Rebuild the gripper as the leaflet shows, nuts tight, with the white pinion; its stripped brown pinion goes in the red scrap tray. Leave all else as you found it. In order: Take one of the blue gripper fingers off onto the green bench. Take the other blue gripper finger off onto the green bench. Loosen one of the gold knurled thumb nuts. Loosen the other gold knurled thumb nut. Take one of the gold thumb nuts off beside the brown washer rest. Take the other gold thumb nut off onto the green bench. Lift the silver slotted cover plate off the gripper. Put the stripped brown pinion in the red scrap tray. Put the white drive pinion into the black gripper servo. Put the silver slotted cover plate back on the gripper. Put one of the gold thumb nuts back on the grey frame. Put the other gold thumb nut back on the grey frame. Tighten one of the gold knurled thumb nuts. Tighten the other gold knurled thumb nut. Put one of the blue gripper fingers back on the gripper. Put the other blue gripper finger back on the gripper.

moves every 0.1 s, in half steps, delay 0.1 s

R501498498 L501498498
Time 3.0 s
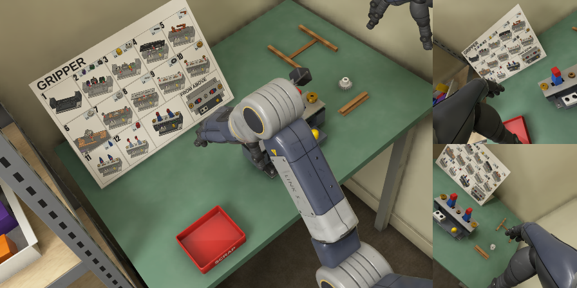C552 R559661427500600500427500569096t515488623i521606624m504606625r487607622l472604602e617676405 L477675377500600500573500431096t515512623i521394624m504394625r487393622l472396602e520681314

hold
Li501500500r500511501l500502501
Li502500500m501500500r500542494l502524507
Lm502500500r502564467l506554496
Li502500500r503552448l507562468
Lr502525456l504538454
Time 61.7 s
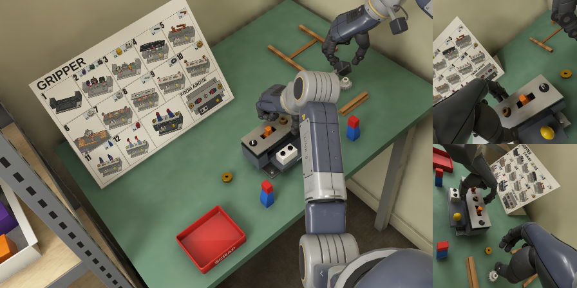C552 R539697449500600500401500514026t515526624i524568626m507568625r490540566l478539560e615679400 L500710420499600502560502420057t515490624i524418626m506418626r490460566l479461559e512690325

L501482498i499507499m500507498r500500497
L501478498m500507499r500500497l501499497
L499472497r500500497
L499468496r500500497l500500498
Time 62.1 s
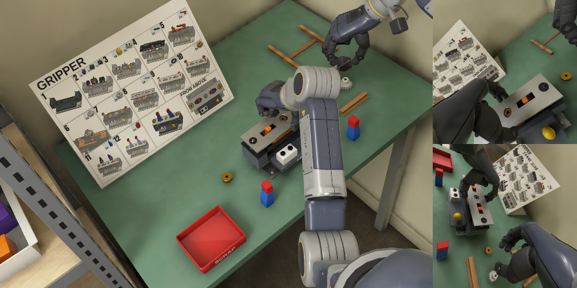C552 R539697449500600500401500514026t515526624i524568626m507568625r490540566l478539560e615679400 L500706420499600502560502420055t515489624i523419625m507419625r490460562l479460556e512690326

L499476497r500500497l500500498
L501490498
Lt500488499r500499497l500499498
hold
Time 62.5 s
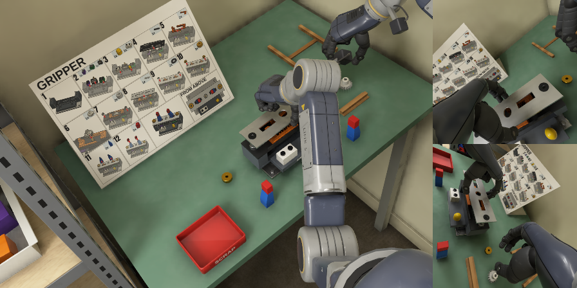C552 R539697449500600500401500514026t515526624i524568626m507568625r490540566l478539560e615679400 L500703420499600502560502420055t515490624i523419625m507419625r490460558l479460553e512688328

R497498495500498500500 L495498494
R489498488500492500500 L479494487500502500500i500506500r499499499l500499499
R479498481500486500500 L460488479500506500500
R469498473500480500500 L443484469502508501500
R462498467500474500500 L432482464502510501500r500499499
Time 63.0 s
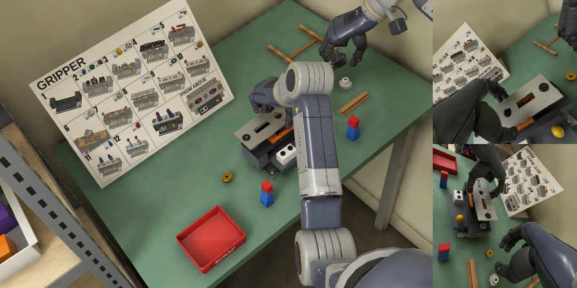C552 R537697447500600500400500508026t515526624i524568626m507568625r490540566l478539560e614679401 L496702418499600502558502419055t515489624i524419625m507419625r490458557l478459552e510689326

R454498460502468501500 L427482460501510498500
R449498457502464501500 L427482460500510500500
R443500455500462500500 L426482462500512500500
R441500454500462500500 L426480462500512500500
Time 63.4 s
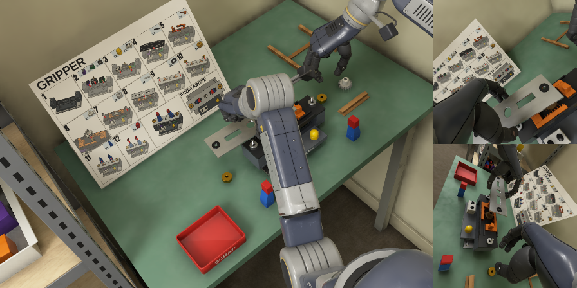C552 R527697440500600500401500484026t515526624i524568626m507568625r490540566l478539560e607677404 L480698410499600503552503415055t515489624i524419625m507419625r490458556l478459551e504691322

R445498455500464500500e455474515 L425480459500510500500
R451496457500466500500 L427482460500510500500
R459498464500470500500 L429482461500510500500
R465498470500476500500 L429482461500510500500
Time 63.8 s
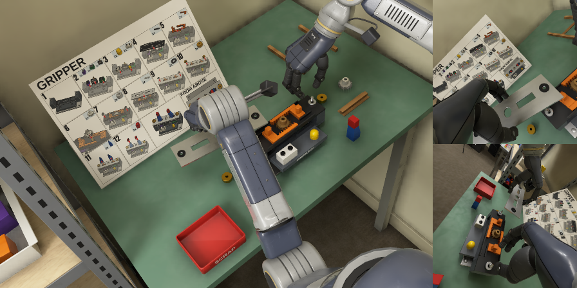C552 R514697430500600500410501457026t515526624i524568626m507568625r490540566l478539560e597672407 L463694402499600503544503410055t515489624i524419625m507419625r490458556l478459551e498690320

R470500474499478502500 L428482463500512500500
R474502477499478502500 L428482463500512500500
R472508475500486500500 L428480463500510500500
R470512474 L430480463500510500500
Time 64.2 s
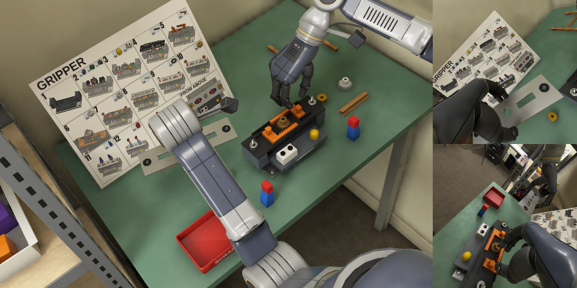C552 R507698425500600500419500441026t515526624i524568626m507568625r490540566l478539560e590669407 L446691394499600503536503407055t515489624i524419625m507419625r490458556l478459551e490688319

R476514478 L441482469500508500500
R483512482 L455486475500506500500
R491506489 L480492485
L497496495
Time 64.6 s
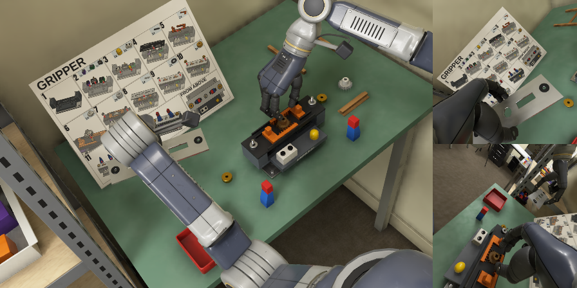C552 R501701420500600500420501439026t515526624i524568626m507568625r490540566l478539560e586669406 L433688388500600502530502405055t515489624i524419625m507419625r490458556l478459551e482683318

hold
hold
hold
L501498498
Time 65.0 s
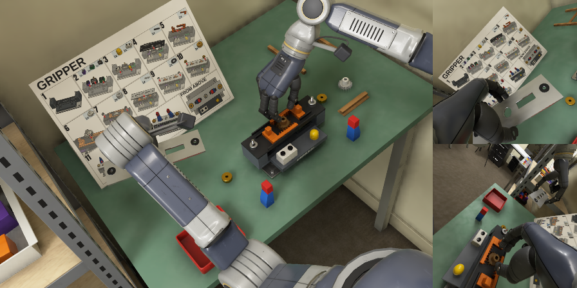C552 R500701420500600500420500440026t515526624i524568626m507568625r490540566l478539560e585669406 L432687387500600502530502405055t515489624i524419625m507419625r490458556l478459551e482683318

R503500499
hold
hold
R502498501
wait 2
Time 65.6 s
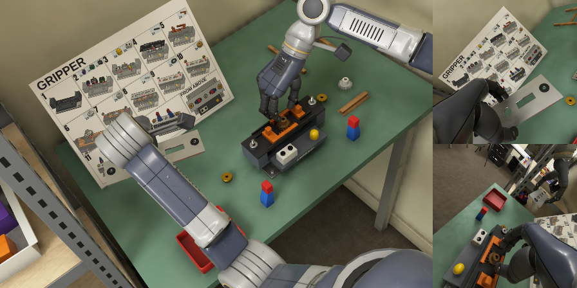C552 R501701420500600500420500440026t515526624i524568626m507568625r490540566l478539560e585669406 L432687387500600502530502405055t515489624i524419625m507419625r490458556l478459551e482683318

R501516496t500503500i500498500m500498500l500500499
R501532496t501508499i500496499m500496499r500500498l500500498
R503530499t500501500i500499500m500499500r500500501l501500500
R502520501t500502500i500496500m500496500r500500501
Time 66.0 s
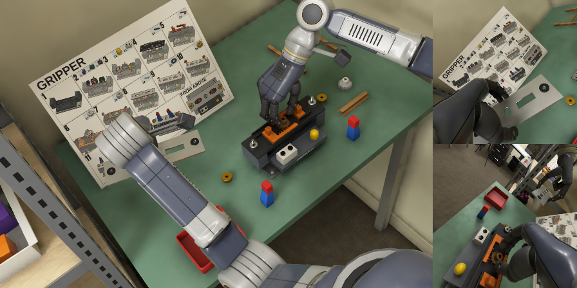C552 R500706420500600500420500440020t515530624i524565625m507565625r490540565l478539559e586671405 L432687387500600502530502405055t515489624i524419625m507419625r490458556l478459551e482683318

R501512498t500502500i500496500m500496500r500500501l500500501
R501506498t500503500i500495500m500495500
Rt500503500i500495500m500495500
Rt500503500i500496500m500495500
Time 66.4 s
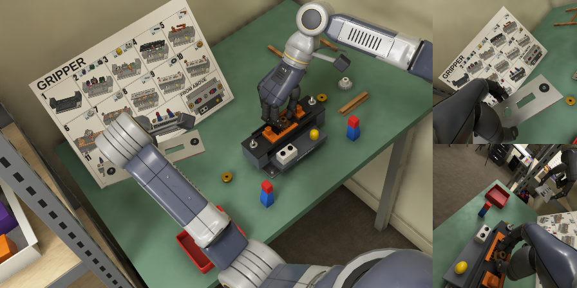C552 R500709420500600500420500440014t515532624i524561625m507561625r490540566l478539560e586672404 L432687387500600502530502405055t515489624i524419625m507419625r490458556l478459551e482683318

Rt500503500i500495500m500495500
Rt499500500i500499500m500499500
Rt500505499i499498499m500498499r500500499l501500499
Rt501509497i499496498m499496497r500500497l501500497
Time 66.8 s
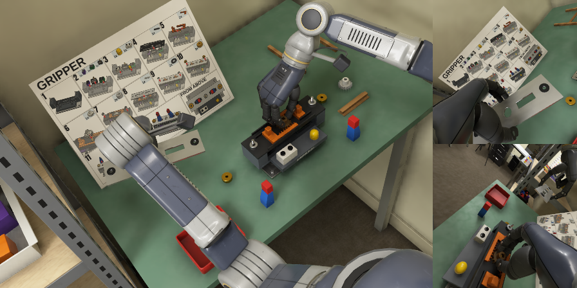C552 R500708420500600500420500440011t515532624i524558626m507558626r490540566l478539560e586672404 L432687387500600503530502405055t515489624i524419625m507419625r490458556l478459551e482683318

Rt501510497
Rt501510497i499495498m499495498r500500497l501500497
R503492497r500500497l501500497
R503486497i499494499r500500497
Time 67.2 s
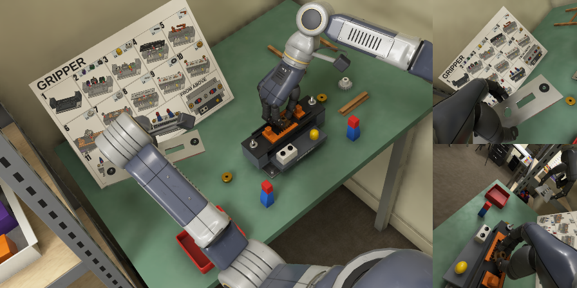C552 R500708420500600500420500440008t515534624i523558625m506557625r490540563l479539556e586672404 L432687387500600502530502405055t515489624i524419625m507419625r490458556l478459551e482683318

R503480499t500506498i500496499m501497499r500500497l500500498
R503474499r500500497l500501498e499484510
R503468499r500501498
R501468498
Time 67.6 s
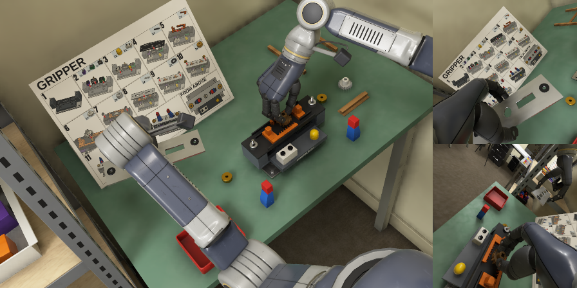C552 R501704420500600500420500440009t515533624i524557625m507557625r490540559l479540553e586670405 L432687387500600503530502405055t515489624i524419625m507419625r490458556l478459551e482683318

R501478498 Lt502488500r500499500
Rt501507498m499497499r499501499l500501499
hold
Rt501508498
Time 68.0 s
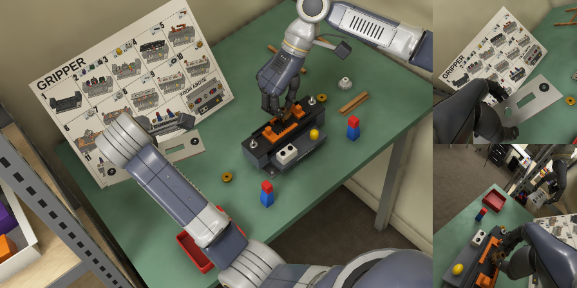C552 R500700420500600500420500440009t515533624i524558625m506557625r490541558l479541553e585669406 L432687387500600502530502405055t516490625i524419625m507419625r490457556l478459551e482683318

R502498494i499496499r500501499
R498492474 Lt500487499m499506499
R493486450r500501499
R486490426
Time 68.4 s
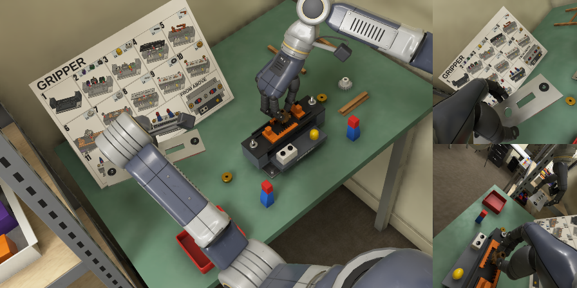C552 R500699417500600500420500440008t515534624i524558626m506557625r490542557l479541552e586669406 L432687387500600502530502405055t516490625i524419625m506419625r490457556l478459551e482683318

R480500412
R473506406
R467506406e480514483
R459508410e471506485
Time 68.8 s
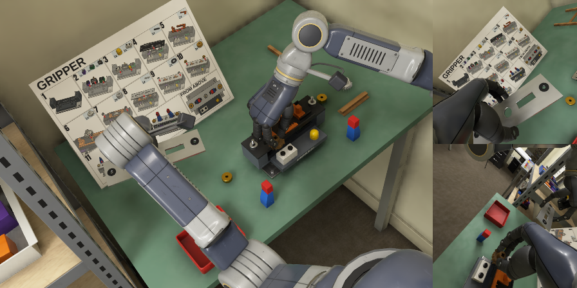C552 R494699397500600500420501440008t515534624i524558626m506557625r490542557l479541552e584674402 L432687387500600502530502405055t516490625i524419625m506419625r490457556l478459551e482683318

R452512413e462502482 Lt499488499
R444516417497500501500
R437518426
R431520432t500509498i498495498m500496498r500501499l500501499
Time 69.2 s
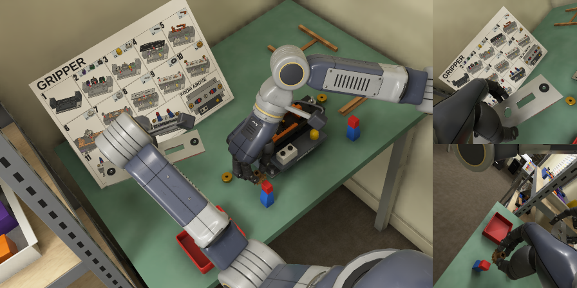C552 R482703379500600500420500440008t515534624i524558626m506557625r490542557l479541552e575675398 L432687387500600502530502405055t515490625i524419625m506419625r490457556l478459551e482683318

R429522438i498494498m500495498
R430528442
R437538449t501509497
R458546468i499495498m500496498
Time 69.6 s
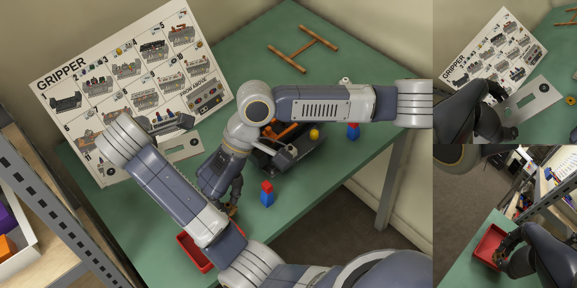C552 R466709365501600499420500439008t515534624i523557625m506557625r490543556l478542551e562672390 L432687387500600502530502405055t515490625i524419625m506419625r490457556l478459551e482683318

R481546486
R497528497
R502508501
hold
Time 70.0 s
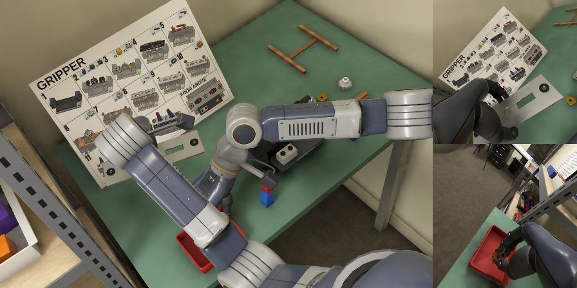C552 R461717362500600499420500440008t515534624i523558625m506557625r490543556l478542551e557672385 L432687387500600503530502405055t515490625i524419625m506419625r490457556l478459551e482683318

hold
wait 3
R504496501
hold
R504498499
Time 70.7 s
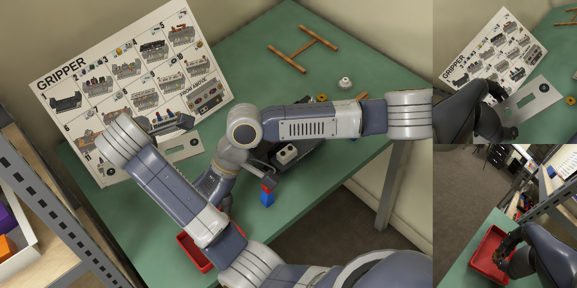C552 R461717362500600499420500440008t515534624i523558625m506557625r490543556l478542551e557673385 L432687387500600503530502405055t515490625i524419625m506419625r490457556l478459551e482683318

hold
hold
R503514499
R503530499e501502498
R503534499
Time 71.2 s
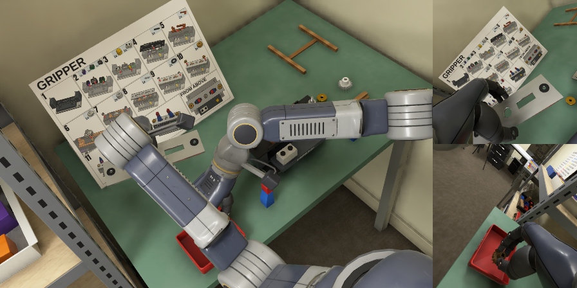C552 R461718362500600499420500440008t515534624i523558625m506557625r490543556l478542551e557673385 L432687387500600503530502405055t515490625i524419625m506419625r490457556l478459551e482683318

R502530501
R503524499
R503514499t500507498i500496499m500497499
R503508499t500502500i500499500m500499500
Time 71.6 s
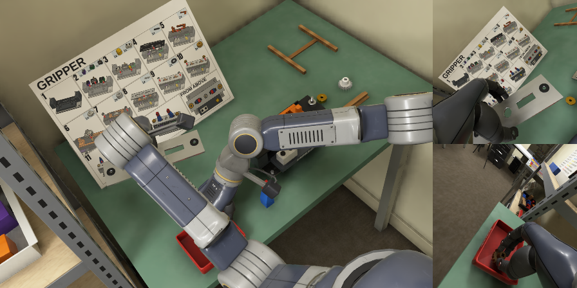C552 R461725362500600499420500440008t515534624i523558625m506557625r490543556l478542551e557674384 L432687387500600503530502405055t515490625i524419625m506419625r490457556l478459551e482683318

Rt500499500i500501500m500501500
Rt500498500i499502500m500502500
Rt500497500i499504500m500503500
Rt500496500i500504500m500504500
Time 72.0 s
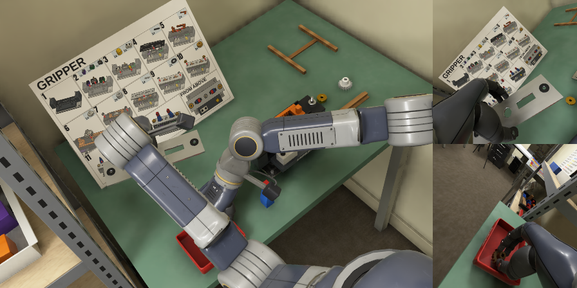C552 R461727362500600499420500440011t515532624i524559626m506559626r490543556l478542551e557675383 L432687387500600503530502405055t515490625i524419625m506419625r490457556l478459551e482683318

Rt500492500i500509500m500510500r500499502l501498502
Rt500494500r500498506l500499503
Rr500499505l501498506
Rr500499503l500499504
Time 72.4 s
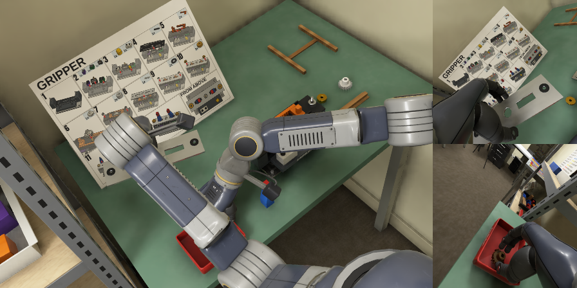C552 R461727362500600499420500440026t515526624i523567626m506567626r490542559l479541553e557675383 L432687387500600503530502405055t515490625i524419625m506419625r490457556l478459551e482683318

R504494499r500500502
R504470499r500500502l500500502
R506442502r500500502
R518420510500502500500r500500502
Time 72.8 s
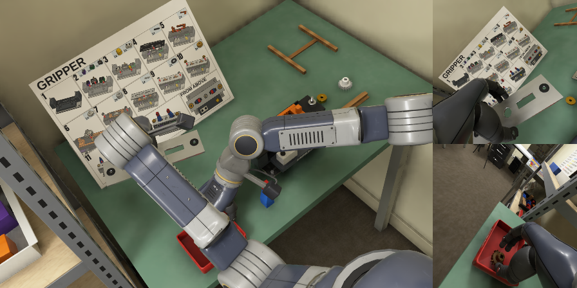C552 R461724362500600499420500440029t515525624i523569626m506569626r490541563l478540557e558674384 L432687387500600503530502405055t515490625i524419625m506419625r490457556l478459551e482683318

R533412521500504500500r500500502l500500501
R555430538500510500500l500500501
R572452556500518500500r500499501e562512543
R577468568501520498500r500499501
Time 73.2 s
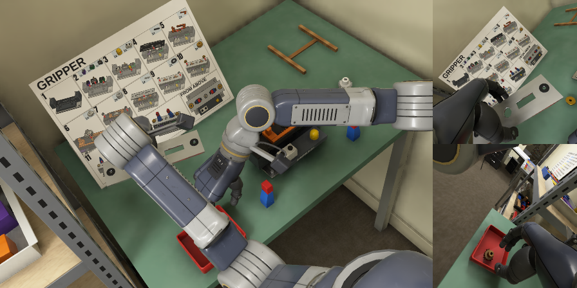C552 R468707367499600500418499443030t515524624i523569626m506569626r490541565l478540559e563673391 L432687387500600503530503405055t515490625i524419625m506419625r490457556l478459551e482683318

R569476572501522498500
R553484565501536498500
R537488556501554498500t500501500i500499500m500499500
R527492553498568499500
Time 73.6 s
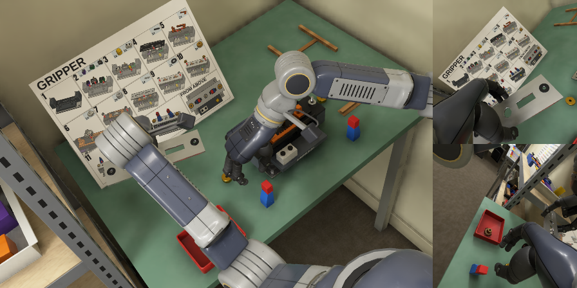C552 R483701382499600500408500461030t515524624i523569626m506569626r490540566l478540559e578677397 L432687387500600503530502405055t515490625i524419625m506419625r490457556l478459551e482683318

R522494555500576500500t501500500
R521494559501580498500t500504499i500497499m500497499r500500499e516510497
R518494562500580500500t500502500i501499500m500498500r500500501
R517494564500580500500t500503499i500498499m500498499r500500499
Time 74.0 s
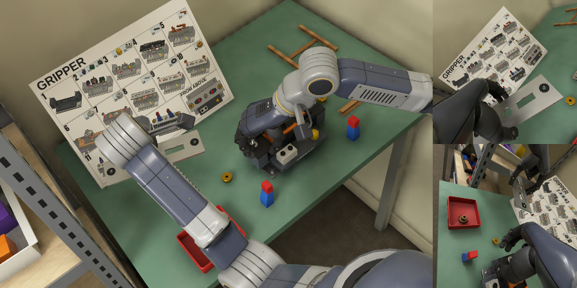C552 R488700395500600500401500517027t515525624i523568625m506568625r490540566l478540559e584682396 L432687387500600503530502405055t515490625i524419625m506419625r490457556l478459551e482683318

R516494562501578498500t500500501i500500501m500499500r500500501
R512496550503572499500t500502500i500499500m500498500r500500499
R508498534502562501500t500506499i500497499m500497499r500500498l501500498
R507508523500536500500t500499500i501500500m500501500r499500500l501499501
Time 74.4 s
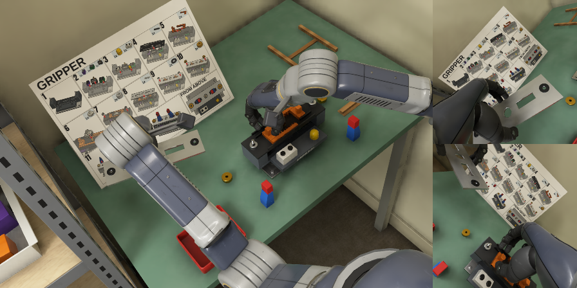C552 R491699408500600500428500569023t515528624i523566626m506566625r490540566l478540559e581682394 L432687387500600502530502405055t515490625i524419625m506419625r490457556l478459551e482683318

R505518518i500501500r500500501e503498503
R505514512t500496501m500502501
hold
hold
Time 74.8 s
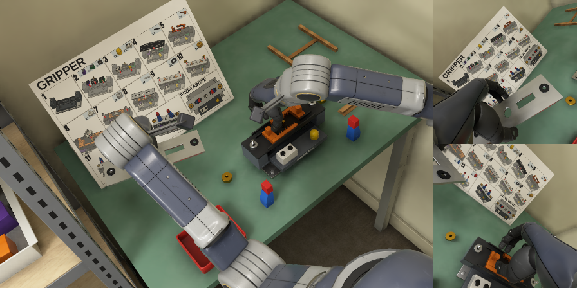C552 R492701413499600500440500580023t515527624i524566625m506566625r490540566l479539560e581682394 L432687387500600503530502405055t515490625i524419625m506419625r490457556l478459551e482683318

hold
hold
hold
R501500498
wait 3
R503510499
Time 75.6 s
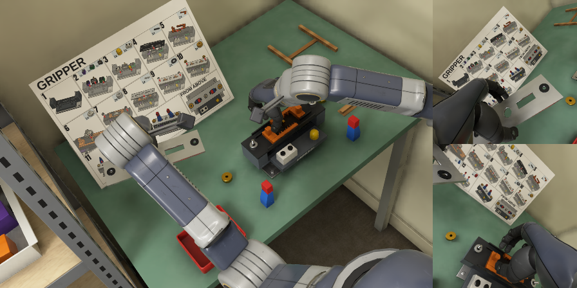C552 R492702413500600500439500580024t515527624i524566625m506566625r490540566l479539560e581682394 L432687387500600503530502405055t515490625i524419625m506419625r490457556l478459551e482683318

R503520497
R501524498
R500520500t500505500i500497500m500496500
R503512499t500506500i500496500m500495500
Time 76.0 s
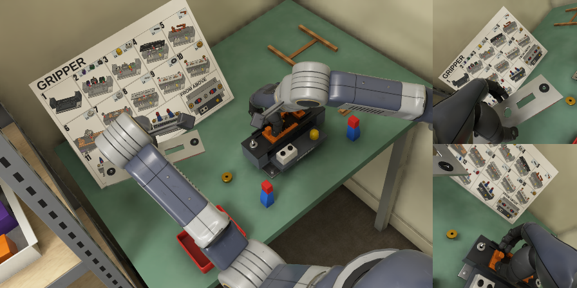C552 R492706412500600500440500580024t515527624i524566625m506566625r490540566l479539560e581683393 L432687387500600503530502405055t515490625i524419625m506419625r490457556l478459551e482683318

Rm500495500
R503500499t500505500i500496500m500495500
Rt500504500i500496500m500495500
Rt500504500i500496500m500495500
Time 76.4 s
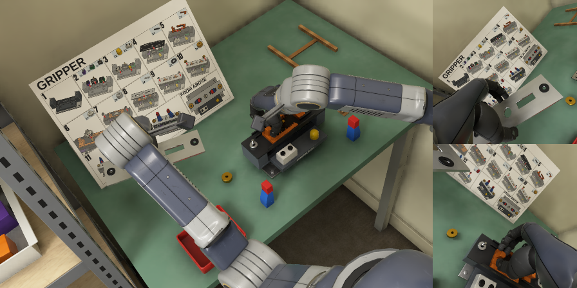C552 R492707412500600500440500580012t515534624i524561625m506560626r490540566l479539560e582684392 L432687387500600503530502405055t515490625i524419625m506419625r490457556l478459551e482683318

Rt500505500i500496500m500494500
Rt500503500i500501500m500500499
Rt500504498i500499499m500497498l500501499
R501500496t501508497i499496499m500496497r500500497l500500498 Li499506500m501506499
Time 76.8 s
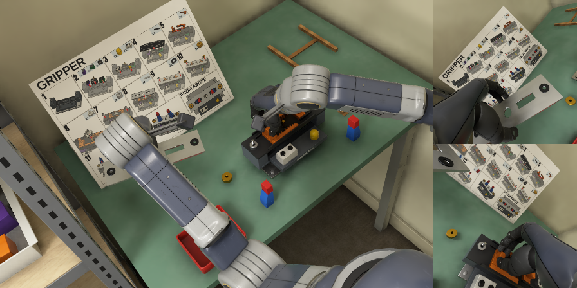C552 R492707413500600500440500580008t515536625i524560625m506558626r490540566l479539560e582684392 L432687387500600503530502405055t515490625i524419625m506419625r490457556l478459551e482683318

Rt501511496i499494498m500493497l501500497
R499498496r500500497l501500497
Rr500500497
Rr500500497l500500497
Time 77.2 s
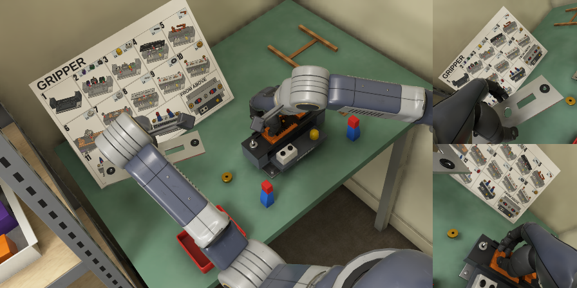C552 R491707412500600500439500580005t516537624i524559625m507557625r490540563l479539557e582684392 L432687387500600502530502405055t514490625i523419626m507419625r490457556l478459551e482683318

Rr500500497
Rr500500497l500500498
Rr500501497l500501498
Rt500508497i499496499m499495498r500500498
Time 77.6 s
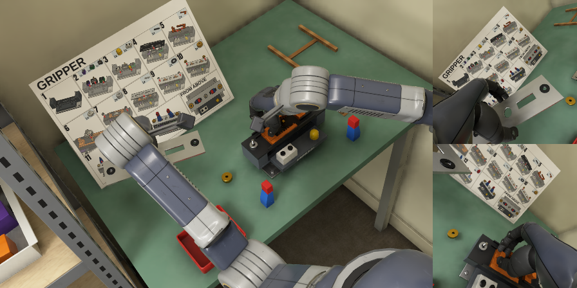C552 R491707412500600500440500580005t515537624i524559625m507557625r491540559l479539554e582684392 L432687387500600503530502405055t514490625i523419626m507419625r490457556l478459551e482683318

Rt500503499i500499499m500498499r500500501l501500500
R503496499t500499500i500501500m500501500l500499501
Rt500498500i500502500m500502500
Rt500497500i500503500m500504500
Rt500496500i500504500m500505500
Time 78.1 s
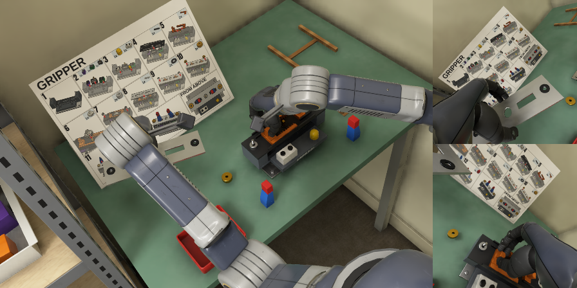C552 R491707412500600500439500580009t515535624i524560625m507558625r491540560l479539554e582684392 L432687387500600503530502405055t514490625i523419626m507419625r490457556l478459551e482683318

Rt500492500i500508500m500508500r500500502l500500503
Ri500506500r500501504
R502494501t500495500i500503500r500500504
R504474501r499501503l501500502
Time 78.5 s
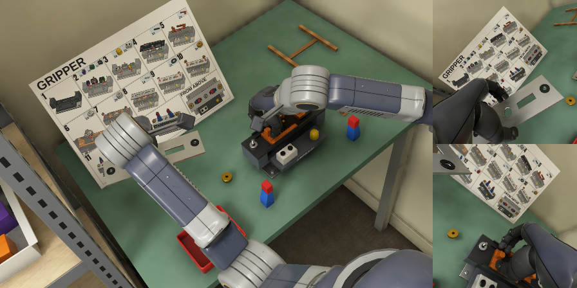C552 R491707412500600500439500580023t515529624i524567625m506566625r491540562l478539556e582684392 L432687387500600503530502405055t514490625i523419626m507419625r490457556l478459551e482683318

R509456505r499500502
R530464526r500500502l500500502 Lt501488499
R553482552
R572494571r500500501e556506516
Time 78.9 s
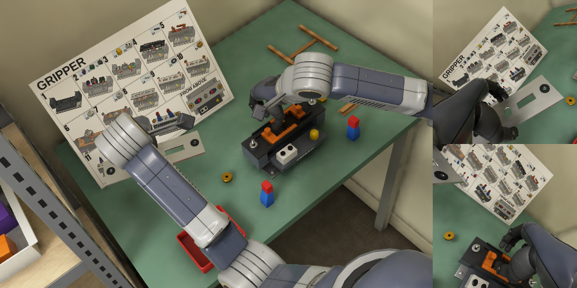C552 R494700415499600500439500580025t515527624i524567625m506567625r490540565l479539558e582682394 L432687387500600503530502405055t514490625i523419626m507419625r490457556l478459551e482683318

R582498585l500500501
R589500591
R589500589
R586502586
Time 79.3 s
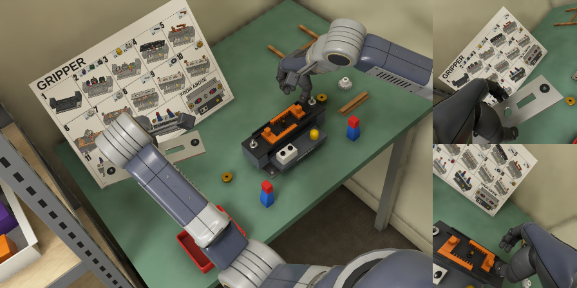C552 R511700433499600500439500580025t515527624i524567625m506567625r490540566l478539559e596685396 L432687387500600503530502405055t515490625i523419626m507419625r490457556l478459551e482683318

R584508585501496498500t500499500m500501500e551496506
R582518578501486498500e554496502
R579530569502476501500i500501500e549500497
R572548558502470501500t500499500
